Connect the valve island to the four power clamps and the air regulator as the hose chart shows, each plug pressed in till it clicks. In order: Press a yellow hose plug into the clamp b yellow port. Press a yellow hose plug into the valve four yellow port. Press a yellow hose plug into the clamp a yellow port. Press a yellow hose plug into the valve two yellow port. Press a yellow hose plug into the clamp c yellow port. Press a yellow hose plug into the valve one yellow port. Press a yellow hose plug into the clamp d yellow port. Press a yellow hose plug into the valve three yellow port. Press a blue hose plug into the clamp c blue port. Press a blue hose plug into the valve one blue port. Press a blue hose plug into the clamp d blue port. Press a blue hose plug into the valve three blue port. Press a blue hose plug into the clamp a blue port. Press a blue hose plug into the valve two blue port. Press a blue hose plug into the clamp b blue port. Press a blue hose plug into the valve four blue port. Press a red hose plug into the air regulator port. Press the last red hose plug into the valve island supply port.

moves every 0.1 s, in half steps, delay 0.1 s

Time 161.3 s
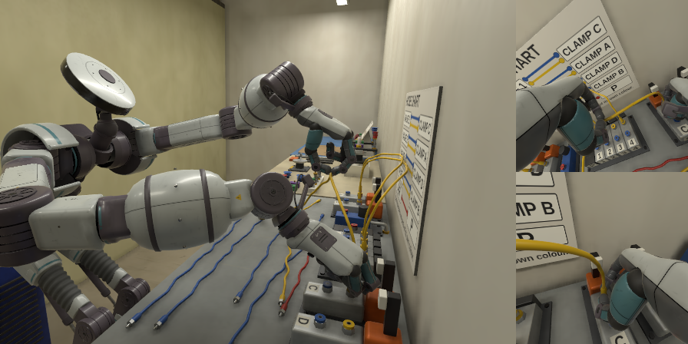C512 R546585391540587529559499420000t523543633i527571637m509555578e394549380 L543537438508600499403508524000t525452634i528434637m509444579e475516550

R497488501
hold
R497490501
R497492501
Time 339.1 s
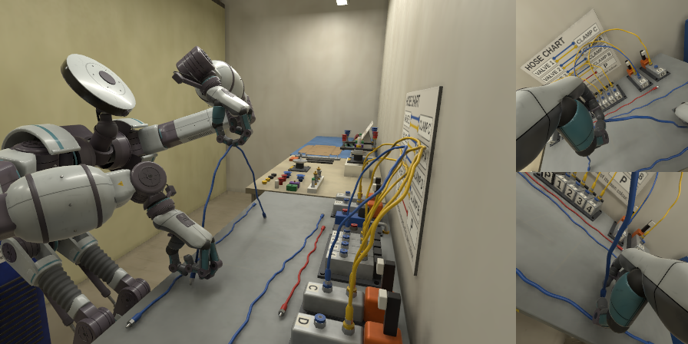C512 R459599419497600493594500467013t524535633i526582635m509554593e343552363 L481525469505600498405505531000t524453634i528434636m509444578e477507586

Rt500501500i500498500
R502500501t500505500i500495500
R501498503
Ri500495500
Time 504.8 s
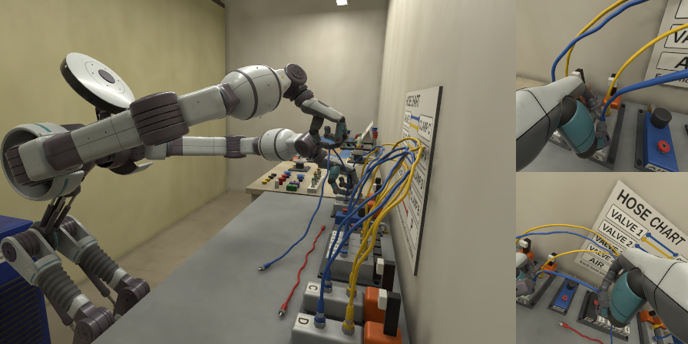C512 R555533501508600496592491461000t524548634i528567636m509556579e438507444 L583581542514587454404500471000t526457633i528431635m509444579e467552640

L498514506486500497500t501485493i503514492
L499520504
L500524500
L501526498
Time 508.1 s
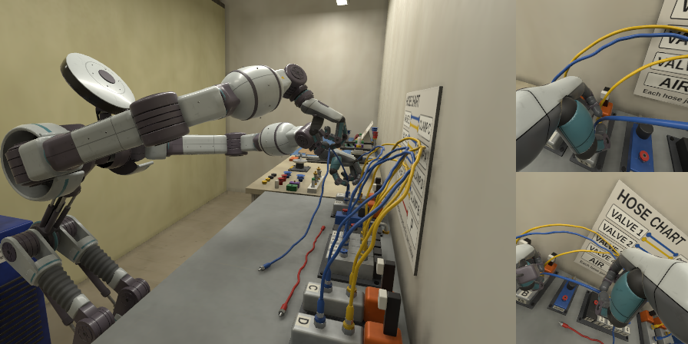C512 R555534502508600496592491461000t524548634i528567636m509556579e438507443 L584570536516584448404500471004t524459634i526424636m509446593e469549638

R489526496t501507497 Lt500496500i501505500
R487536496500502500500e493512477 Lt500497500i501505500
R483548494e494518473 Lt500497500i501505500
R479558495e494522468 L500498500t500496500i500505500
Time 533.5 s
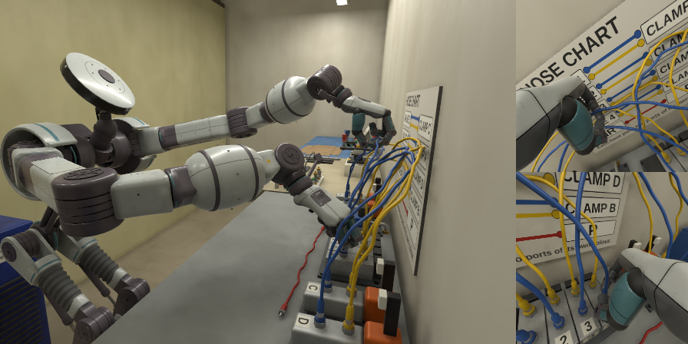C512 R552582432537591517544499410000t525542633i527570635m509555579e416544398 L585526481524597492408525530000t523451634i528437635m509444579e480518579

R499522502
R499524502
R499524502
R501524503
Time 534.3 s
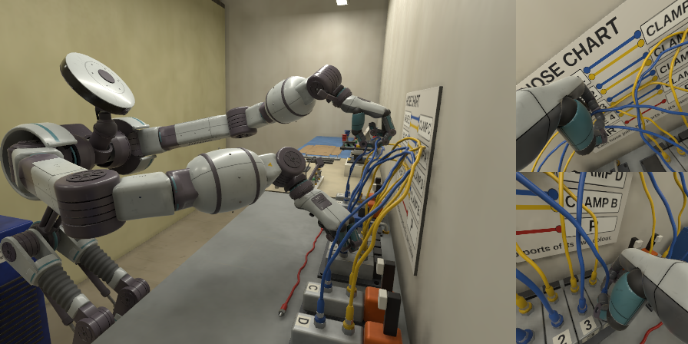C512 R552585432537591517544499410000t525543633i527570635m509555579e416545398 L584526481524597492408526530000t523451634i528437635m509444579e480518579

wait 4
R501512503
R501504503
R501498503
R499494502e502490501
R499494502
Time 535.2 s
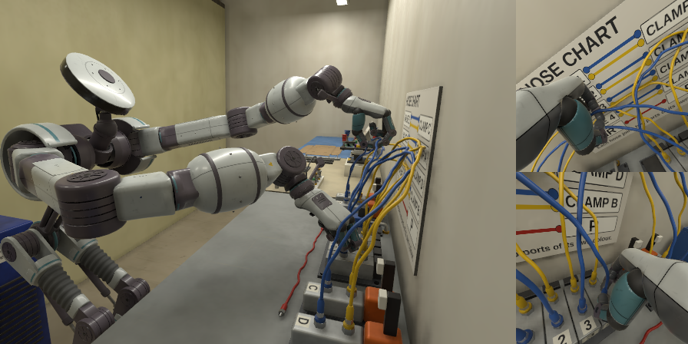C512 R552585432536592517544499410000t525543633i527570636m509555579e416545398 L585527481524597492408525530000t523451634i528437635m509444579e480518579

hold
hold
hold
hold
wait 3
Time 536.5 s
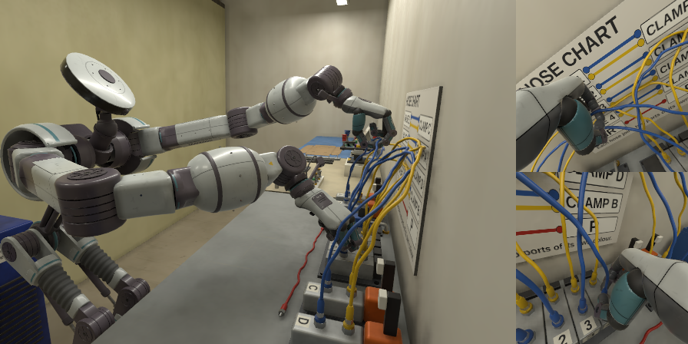C512 R552584432536592517544499410000t525543633i527571636m509555579e416544398 L585527480524597492408525530000t523451634i528437635m509444579e480518579

hold
hold
hold
hold
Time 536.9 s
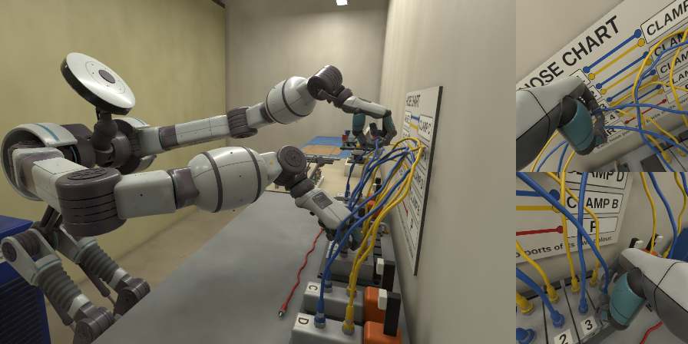C512 R552584432536592517544499410000t523544633i530570636m509555579e416544398 L585527481524597492408525530000t523451634i528437635m509444579e480518579

hold
hold
hold
Rt503512495
hold
hold
hold
hold
Rt504512495
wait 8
Rt505512495i500485490
hold
hold
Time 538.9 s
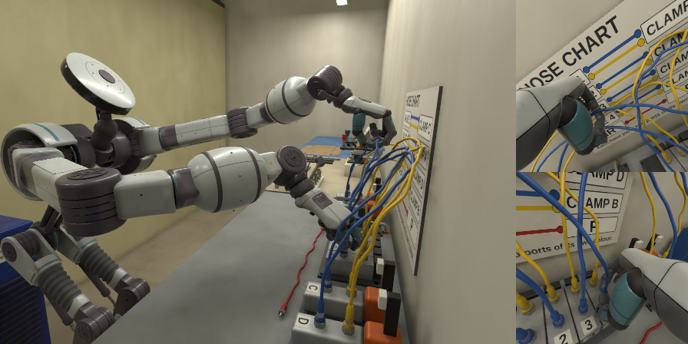C512 R552584432536592517544499410000t525544633i532569635m509555579e416544398 L585527481524597492408525530000t523451634i528437635m509444579e480518579

hold
hold
hold
hold
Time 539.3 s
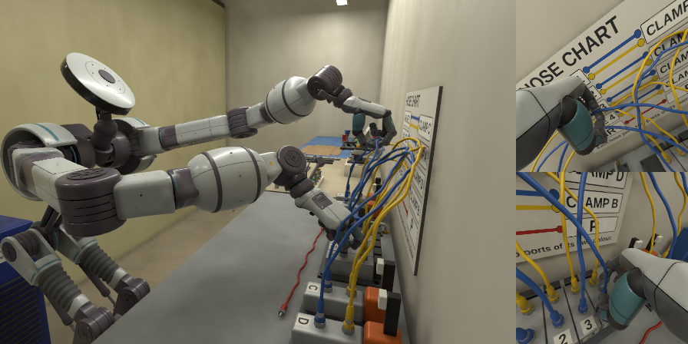C512 R552584432536592517544499410000t525544633i533568635m509555579e416544398 L585527481524597492408525530000t523451634i528437635m509444579e480518579

hold
Rt505513495i498486490
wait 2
Ri502486491
hold
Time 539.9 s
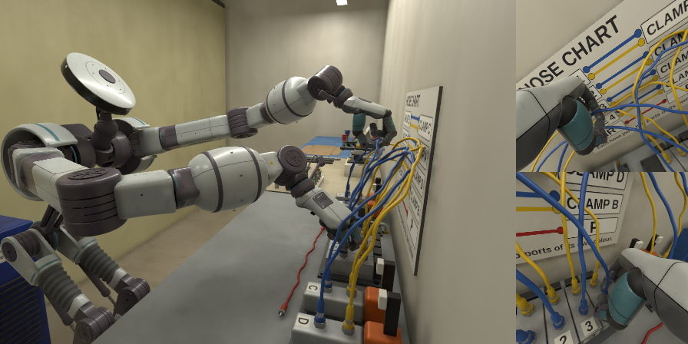C512 R553584432536592517544499410000t527543634i527569635m509555579e416544398 L585527481524597492408525530000t523451634i528437635m509444579e480518579

hold
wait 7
R497496501t501507497i501493495 Lt502496499i501503499m500500501
R497494501t501500500i500499500 L497498501501500503500t499509506i498488506m500501506
R496492501t500499500i500501500 L496498501t499523510i495471512m500502510
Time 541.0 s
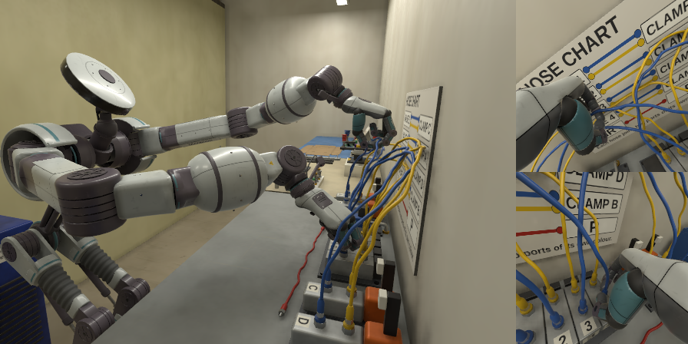C512 R552584432536592517544499410000t528543634i529570636m509555579e416544398 L585527481523597492408524530000t522452635i528435637m509444580e480518578

R494492500 L496498501503500505500t498530511i494466511m500500508
R494492498t500499499i500501499 L495500503502500507500t498525507i495474506m499499508
R495494496i500501499 L493500502504500508500t499515504m499500506
R493492496t500495500i500505499m500500501 L494502504505500510500
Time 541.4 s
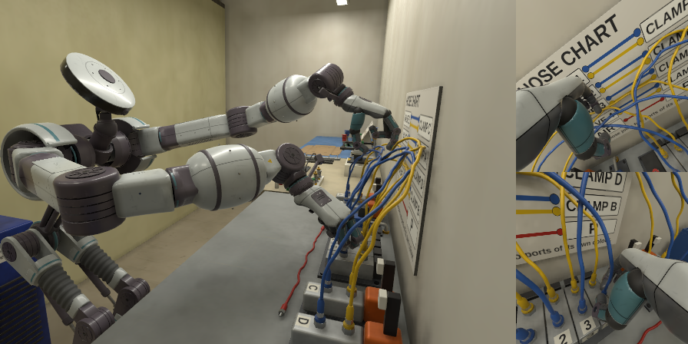C512 R552582432536592517544499410002t528541634i529572636m509555579e416543398 L584527481520598493407521531037t520480646i522402648m509445590e479517576

R492492497t497493500i498508500m500499507 L495500503504500512500
R491490495t497495500i498506500 L493500502502500511500
R491490495t497499499i498503500m500500507 L491496501503500509500
R490492499m500500507 L495478503t501500499
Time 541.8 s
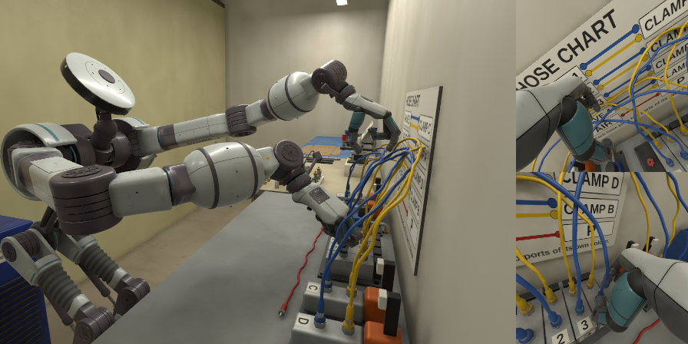C512 R550580431536592517544499410010t525536634i527579635m509554585e414543396 L581527482511599496406511531042t521484647i522400648m508446593e479515572

R486494504t499502500m500500507 L496452501
R484492505 L493426502e486452474
R480490504 L486410504e480444477
R475490504 L455424514e493460521
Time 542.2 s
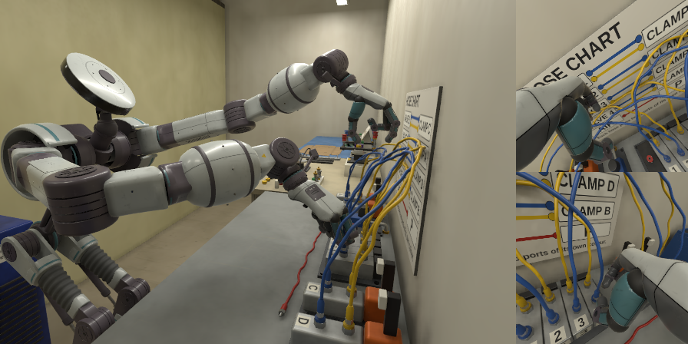C512 R546578432536592517544499410009t524538634i526579635m509554592e412542394 L580513482510599497406510531041t522484646i522400648m508446593e476507568

R473488506 L424454525e502482577
R472486509 L409490537500506500500
R468486513e485488487 L402518539498510499500
R465488511e484486486 L404540535498516499500
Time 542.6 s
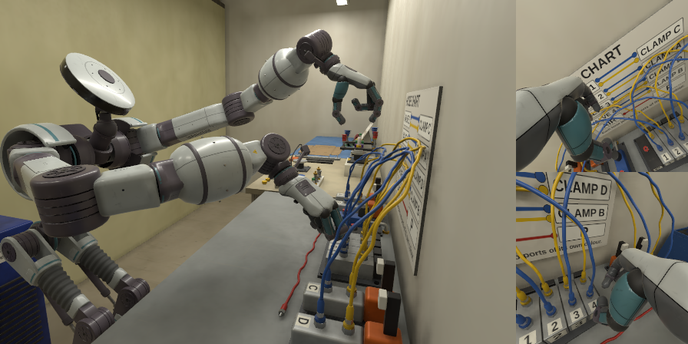C512 R540575434537591517544499410009t524538634i526579635m509554592e409541391 L561508488512599496407513535042t522484646i522400648m508446593e477507589

R463488509 L406554534498518499500
R463490509 L417566533500514500500
R465494509 L427578536499508502500e495548583
R470496509 L437586536e490544579
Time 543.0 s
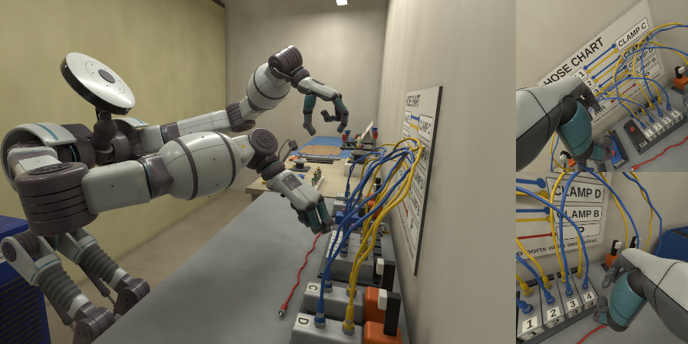C512 R532573435537591517544499410009t524538634i526579635m509554592e404540388 L545519495515599494411516543042t522484646i522400648m508446593e476517610

R472498509 L441590537501502504500e489542570
R476498509 L444588536501502504500e488546561
R481496506 L449580533e487542557
R484498505 L459566526e487532544
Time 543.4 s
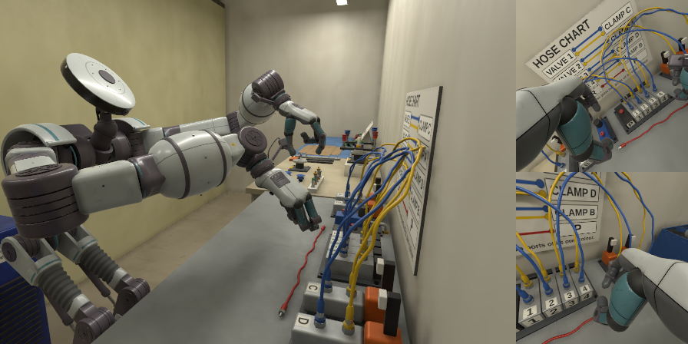C512 R527573437537591517544499410009t524538634i526579635m509554592e402540386 L532537502514599494411515544042t522484646i522400648m508446593e473527625

R486500504 L471548518e492520531
R493500502 L485524508
L495514503
hold
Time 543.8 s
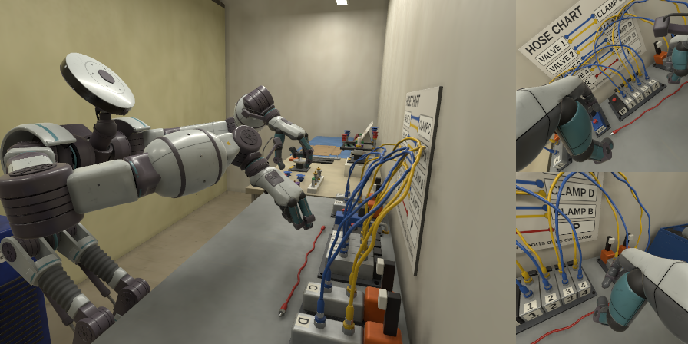C512 R524573438537591517544499410009t524538634i526579635m509554592e401540385 L527546506513599494411515544042t522484646i522400648m508446593e472529629

hold
hold
hold
hold
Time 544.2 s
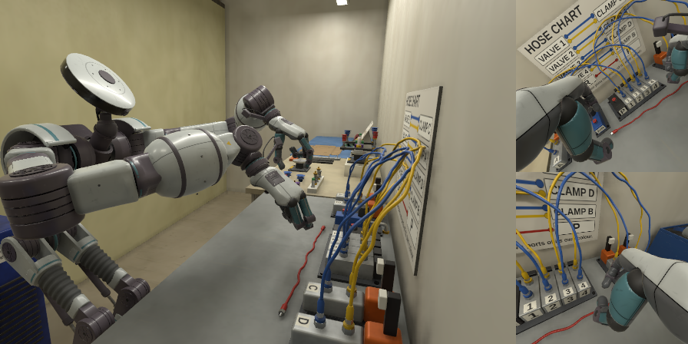C512 R524572438536592517544499410009t524538634i526579635m509554592e401540385 L527546506513599494411514544042t522484646i522400648m508446593e472529629

R501502503
hold
hold
hold
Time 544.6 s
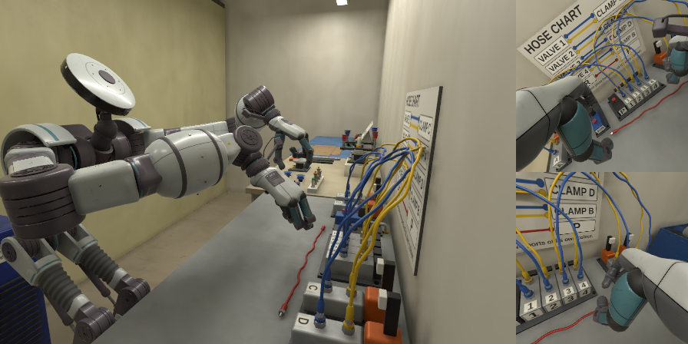C512 R524573438536592517544499410009t524538634i526579635m509554592e401540385 L527546505513599494411514544042t522484646i522400648m508446593e472529629

R499504497497492503500 L501512503502502501500t501496494i501504494
R497510495494486504500 L501524503501506503500t502492488i502507489
R497514491490480505500e488496492 L503534505501508503500t502490488i503509489
R495518490487474508500e481490487 L503540505503510503500t501490492i502509493
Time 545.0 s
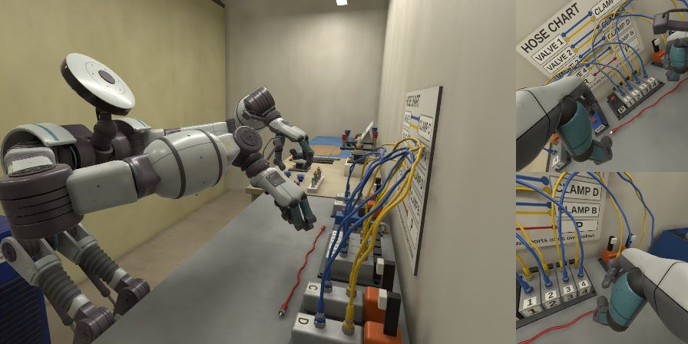C512 R524574438533593517551497414009t524538634i526579635m509554592e400540384 L527549506512599494413513547032t523478638i524406640m508446593e472532630

R495518490489472509500 L503548505503510505500t501490497i502510497
R495518490489470509500 L502554507503512505500i501506499
R495520490487470508500 L504558508503512505500i501505500
R494520492487470508500 L504558508503512505500t500499500i500503500
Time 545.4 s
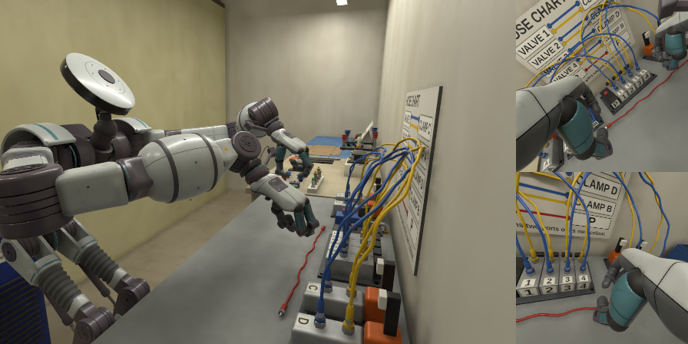C512 R522578435523596513569493428009t524538634i526579635m509554592e396539382 L528560507508600496416509554017t524468633i526416635m508446593e471537632

R496520492489470509500 L504560508503514505500e497524509
R497520491488470511500e489496494 L504558508503514505500t500499500e496520511
R494520492486470510500e489494494 L504554506503512505500t500501500i500502500m500500499e497520508
R494518492487470508500e489496494 L503548505503510505500t500498499i500504499m501500497e498520506
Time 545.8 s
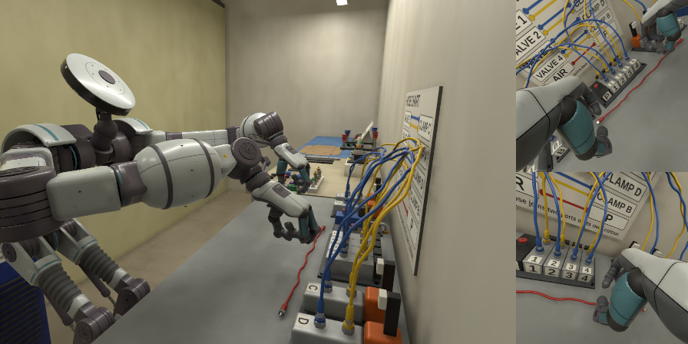C512 R521583433513599507584493446009t524538634i526579635m509554592e394539381 L529573509504600498422505562015t524467633i526418635m508446593e471542634

R494520492489472507500 L500544506503510505500t500499500i500500501m501500500e499518504
R496516492489476507500 L503536505501508503500i500499500m500500501
R496514494492482506500 L501528503501506503500
R497508497494486504500 L501520503501504503500
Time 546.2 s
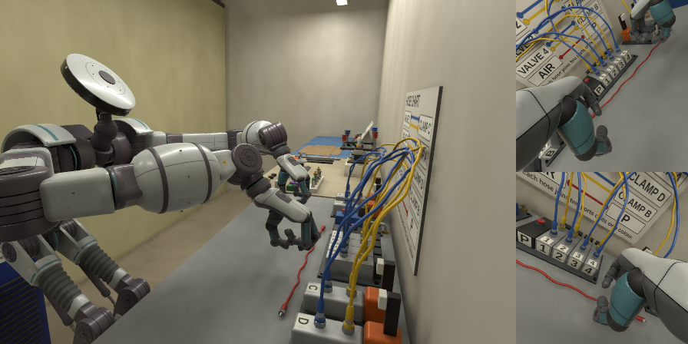C512 R520587431507600500593494464009t524538634i526579635m509554592e393539380 L529582510501600499426501568013t524466633i526419635m509446593e470546635

L499510502
L500504500
L500500500
hold
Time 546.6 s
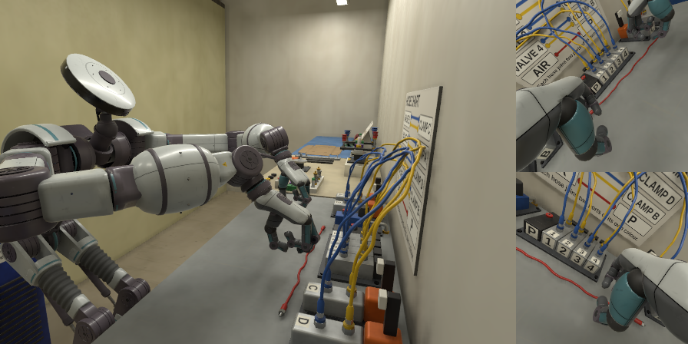C512 R519588431506600498595494468009t524538634i526579635m509554592e393539379 L529584510500600500427500569013t524465633i526419635m508446593e470546635

R502504501
R509514505
R516528510500502500500
R521540511500504500500e521512513
R521548513500504500500e526514517
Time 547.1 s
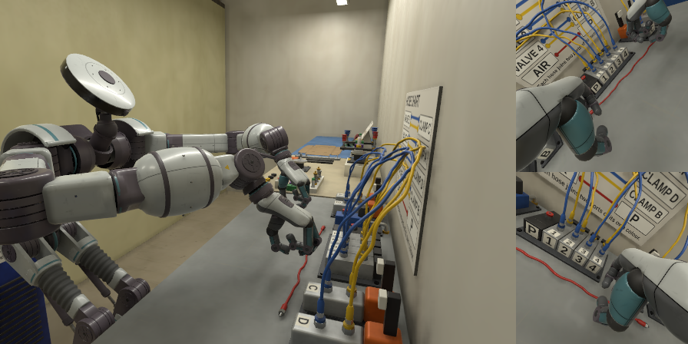C512 R522592432505600499594494467009t524538634i526579635m509554592e396541381 L529584510500600500427500569013t524465633i526419635m508446593e470546635

R517546512e519516513
R509542505500502500500
R504530501
R500524500
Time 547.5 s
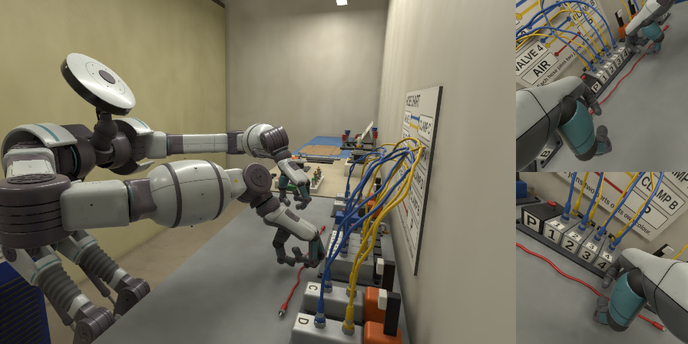C512 R525600434506600498594494465008t524538634i526578635m509554592e398545383 L529584510500600500427500569013t524465633i526419635m508446593e470546635

hold
R504506501
hold
hold
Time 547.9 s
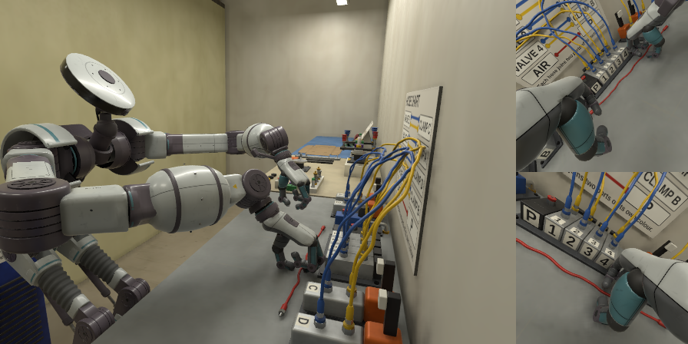C512 R524603434506600498594494465008t524538633i526578635m509554592e398546383 L529583510500600500427500569013t524465633i526419635m508446593e470546635

Ri500499500
Rt500504500i500496500
Ri500495500
R502502501t500504500
Rt500503500i500495500
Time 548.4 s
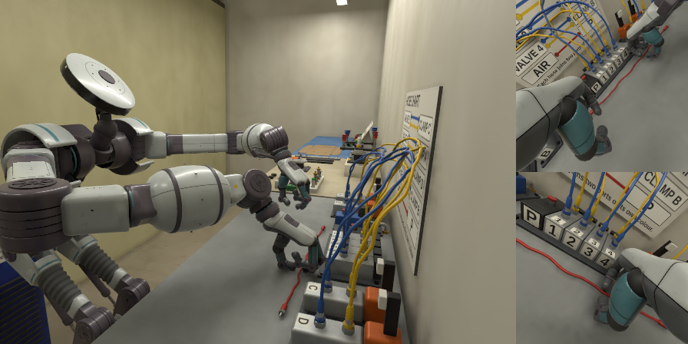C512 R525603434505600499594495465002t524542633i527573635m509554592e399546383 L529584510500600500427500568013t524465633i526419635m508446593e470546635

Rt500503500i500495500
Rt500503500
Rt500503500i500495500
R500502500t500504500i500496500
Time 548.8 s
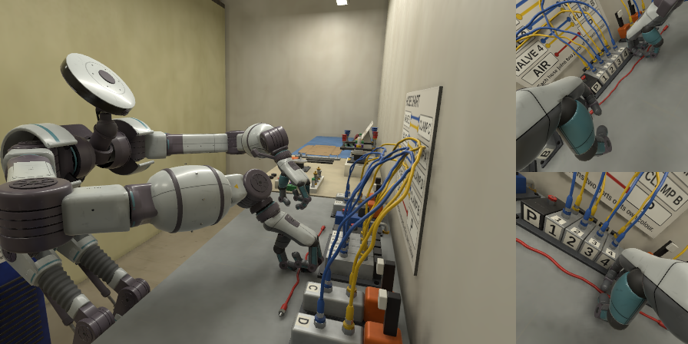C512 R525603434505600499594495465000t524545633i527568635m509554592e399546383 L529584510500600500427500569013t524465633i526419635m508446593e470546635

Rt500504500i500496500
Rt500504500i501496500
R500504500t500505500i500498500
Rt500502499i500498499
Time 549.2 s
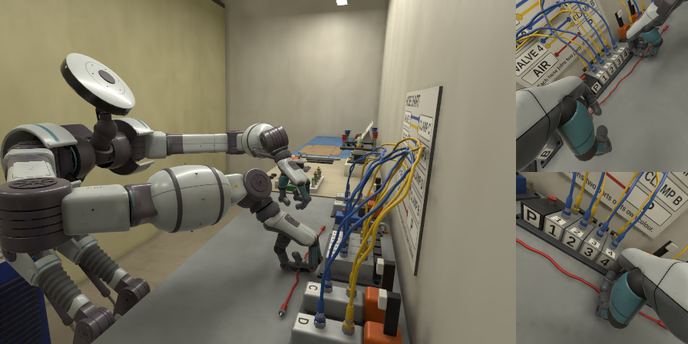C512 R525603434505600499594495465000t524546634i528566636m509554592e399546383 L529583510500600500427500569013t524465633i526419635m508446593e470546635

Rt501505497i501495497m500500497
Ri501494497m500499496
hold
Rm500500496
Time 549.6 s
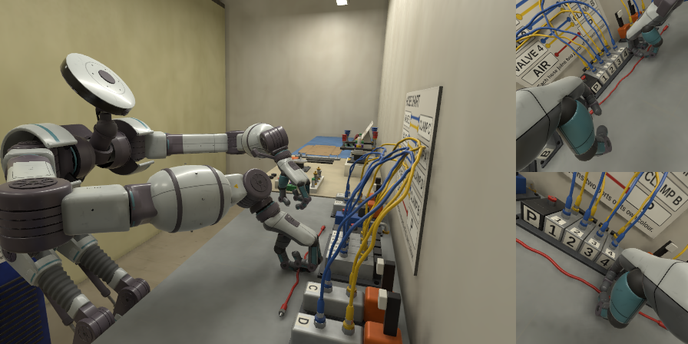C512 R525603434505600499594495465000t524546634i528566636m509554589e399546383 L529584510500600500427500569013t524465633i526419635m508446593e470546635

Rm500500496
R500502500t501506497i501494497m500500496
R500494500t501509496i502492496m500500496 L501500498
R498480499m500500496 L499500496
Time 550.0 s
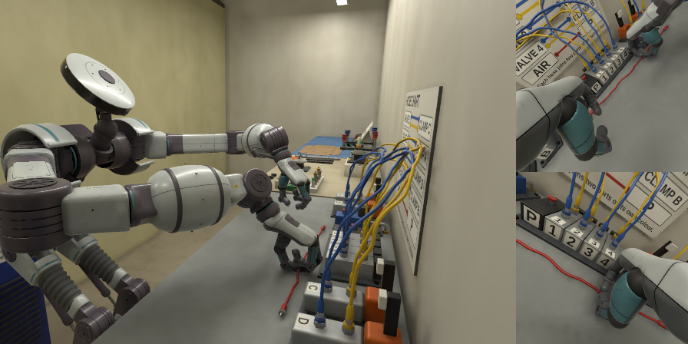C512 R525603434505600499594495465000t524546634i528566636m509554584e399546383 L529584510500600500427500569013t524465633i526419635m508446593e470546635

R496462501m500500496 L497500495
R492450504i501491495m500501497 L497500495
R487438506m500501498e493470496 L497500495
R483428507499498502500m500501498e489462494 L497500495
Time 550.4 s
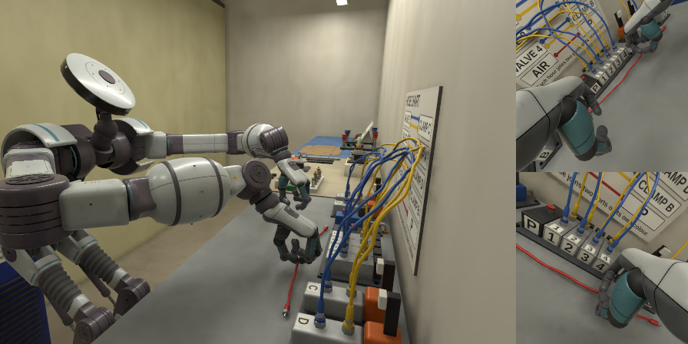C512 R524594435505600499594495465000t524547634i528566636m509555580e398541383 L529584509500600500427500569013t524465633i526419635m508446593e471546634

R478414508m500501499e491454497 L498500493
R474406508m500501499e491458497 L497498491
R472404509500498500500e489460496 L497500491
R473406510e490456499 L497500491
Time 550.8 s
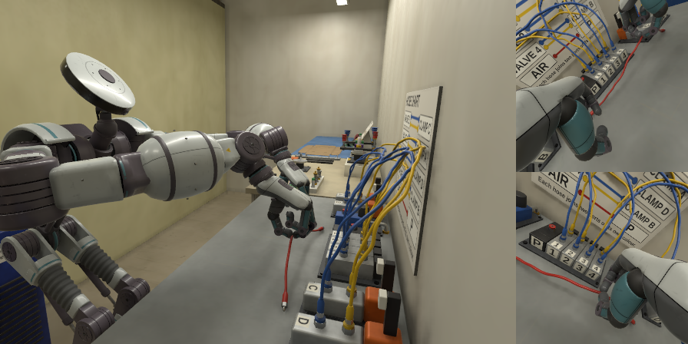C512 R518575437505600498594495466000t524547634i528566636m509556579e395532381 L528584507500600500427500568013t524465633i526419635m508446593e471546633

R475402511499498502500e493454502 L497500491
R473406510e495458503 L496502492
R475416511499498502500e494460504 L497500495
R480426508e496464505 L497500495
